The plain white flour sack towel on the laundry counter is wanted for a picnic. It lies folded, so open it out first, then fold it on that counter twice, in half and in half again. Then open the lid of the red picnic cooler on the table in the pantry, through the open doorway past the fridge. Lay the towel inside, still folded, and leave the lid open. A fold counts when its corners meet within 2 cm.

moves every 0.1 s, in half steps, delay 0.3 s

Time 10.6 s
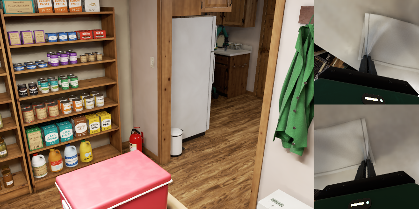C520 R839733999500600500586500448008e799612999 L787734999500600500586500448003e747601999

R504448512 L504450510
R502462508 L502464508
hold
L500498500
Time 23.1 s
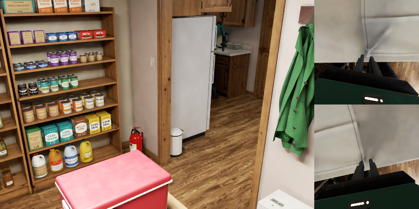C520 R821730999500600499557500418016e787597999 L779723999500600500534500406014e734593999

R490504512500500498497 L500498502500536500497
R490504510500500500497 L498498502500536500500
R490502510 L498498502500534500500
R490504510 L498498500500534500500
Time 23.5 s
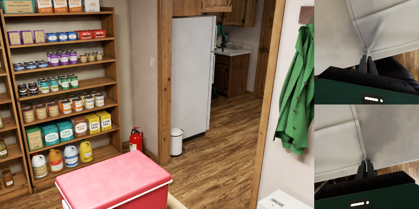C520 R819732999500600500557500418005e788598999 L779723999500600500508500400000e733593999

R490504510 L500498500500534500500
R492504510 L500500500500536500500
R494502508 L498500500500536500500
L498498502500534500500
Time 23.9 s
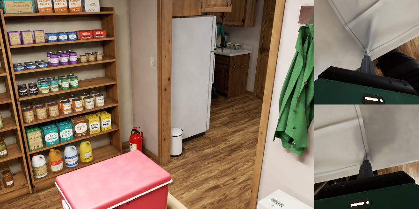C520 R818733999500600499557499418000e787599999 L779724999500600500482500402000e733594999

R500500496 L498498500500534500500
R504500490 L500498500500534500500
R508500484 L500498500500536500500
R510500482 L500498500500534500500
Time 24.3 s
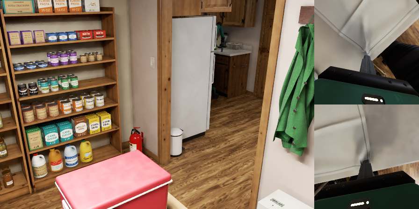C520 R817734999500600499557499418000e787600999 L779724999500600500457500410000e732594999

R510500482 L498500500500534500500
R508500484 L498500500500534500500
R504498490 L500498500500536500500
R502494494 L500498502500534500500
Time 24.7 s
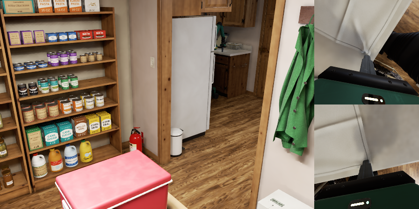C520 R819734999500600500557500418000e788599999 L779724999500600500435500424000e732595999

R500480496 L500498500500520500500
R500462498500500500528
R496448500
R496446502
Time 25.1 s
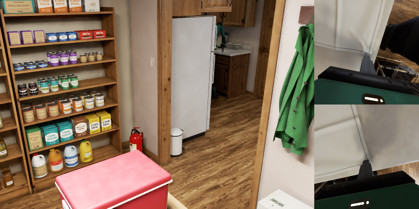C520 R820733999500600499557500418000e789599999 L779724999499600500418499442000e731595999

R498464500
hold
R500498500500500500500
hold
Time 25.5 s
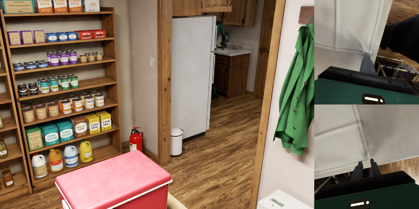C520 R819723999500600500557500418028e784595999 L779724999499600500418499443000e731595999

R498498498500498500500 L498498498
R496496500500488500500 L492506492
R494498502500476500500 L490514488
R496498504502470500500 L492522492502500498500
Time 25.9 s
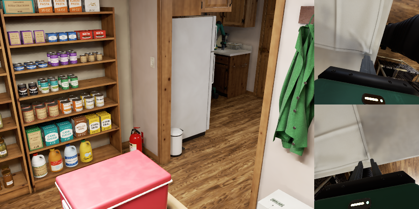C520 R819723999500600500557500418028e783594999 L779724999499600500418499443000e731595999

R496498502500470500500 L498524496
R494498502500470500500 L500520496
R494500502500470500500 L502512494500500500500
R494498502500470500500 L504506490
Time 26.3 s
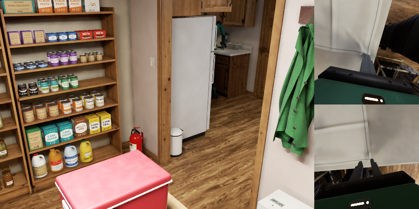C520 R819723999500600500571500429028e784594999 L778729999500600501418500443000e733596999

R494498504500468500500 L506504488
R496498504502470500500 L508504488
R496498502502470500500 L508504486
R494498502500470500500 L506504486
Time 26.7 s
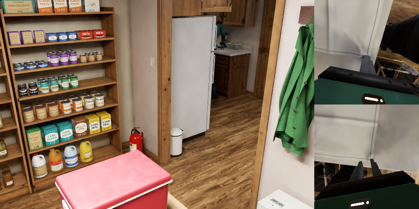C520 R818723999500600500585500447028e785594999 L779732999500600500418500443000e736598999

R494498502500470500500 L506504488
R494498502500470500500 L506504488
R494500502500470500500 L506502488
R494500502500470500500 L504500492
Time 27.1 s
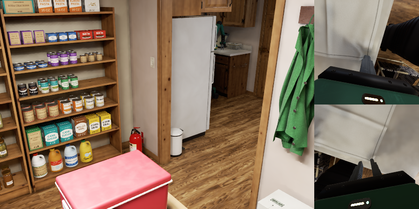C520 R817723999500600500595500467028e785594999 L781733999500600501418500443000e738599999

R494498504500470500500 L502500496
R494498504500470500500 L496500502
R494498504500470500500 L492500508
R496498504500470500500 L490500512
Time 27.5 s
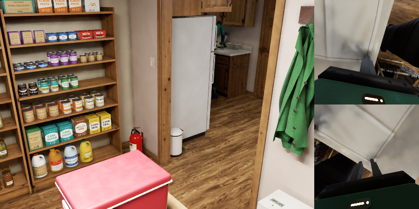C520 R816724999500600500599500490028e786594999 L782734999500600501418500443000e740599999

R496498502500470500500 L488500514
R494498504500470500500 L488500514
R494498504502468500500 L488500512
R496498504502468500500 L492498508
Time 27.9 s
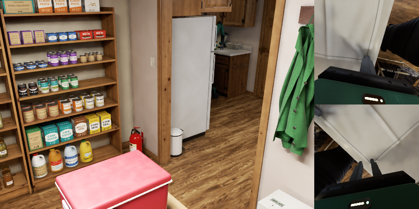C520 R816724999500600500599500512028e787595999 L781734999500600500418501443000e739599999

R496498502500470500500 L496494502
R494498504500470500500 L498480498
R494498504500470500500 L502466494500500500528
R494498502500470500500 L508458482500498500500
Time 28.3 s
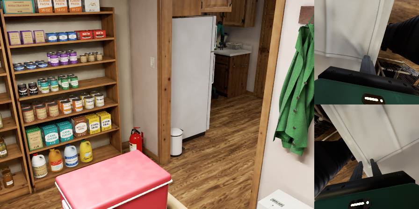C520 R815724999500600500594500535028e788595999 L779734999500600500418500443000e738599999

R494498502500472500500 L514458472500496500500
R496498500500482500500 L520470466
L522482466
L514492478
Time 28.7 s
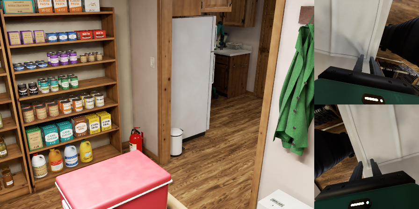C520 R814724999499600500584501555028e790595999 L780727999500600501419501442028e734596999

hold
hold
hold
R496514500502502498500 L500514496
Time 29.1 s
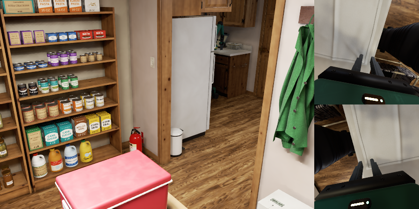C520 R814724999499600500581501559028e790595999 L784724999500600501419500441028e734595999

R494530500504502496500 L502528492500500498500
R494536500 L504536492
R496532498502500498500 L502534494502500498500
R498526498 L500526496
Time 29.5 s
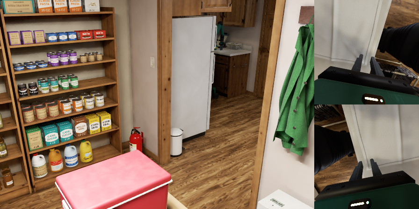C520 R813727999500600501581500559028e790596999 L784726999500600500419500441028e735596999

R498518498500500498500 L498518498
R500508500 L500508502
R504500504500500500493 L504500504500500498493
R506500506500500500500 L506498504
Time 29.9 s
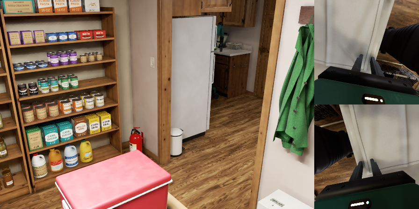C520 R813734999501600502581498558028e793599999 L785733999501600501419501441028e741599999

R506500504500500500493 L508498504500500500493
R506500504 L508498504500500500493
R506500504500500500497 L506498504
L504498502500500500497
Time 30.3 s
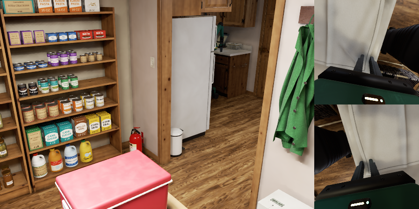C520 R814734999502600502581497558015e793600999 L786734999502600501419502441020e742600999

hold
hold
R500502498500500500496 L498500500500500500496
hold
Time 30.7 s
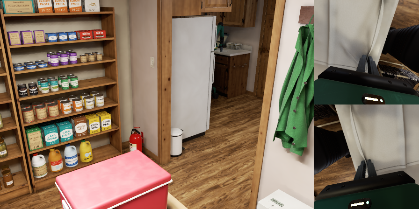C520 R815734999502600502581497558010e794600999 L787734999502600501419502441011e742601999

R498502498500500500497 L498498500500500500497
hold
hold
hold
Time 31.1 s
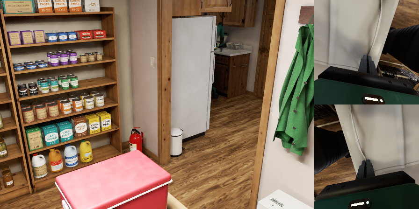C520 R815734999502600502581497559002e794600999 L787734999502600501419502441003e742601999

R498500498
R498492498500500502504 L500490500500500500504
R500480500 L500478500
R506460504 L504460502
R506448504 L506450504
R502462502 L504462504
hold
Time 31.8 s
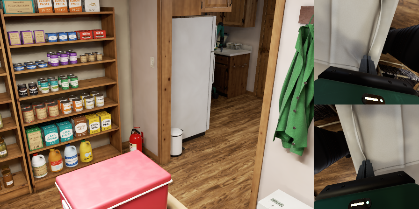C520 R815732999502600502581498559002e793599999 L787732999502600501419502441003e741600999

hold
hold
R500498500
hold
